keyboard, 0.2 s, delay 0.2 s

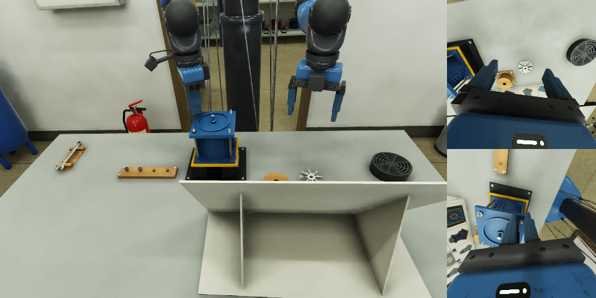R -99 353 621, 0 100 0, -32 0 95, 15. L 202 356 573, 0 100 0, 92 0 -38, 94. Camera 525, -4 63 78, 100 6 0

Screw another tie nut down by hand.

R> d1 f1 s1 q5
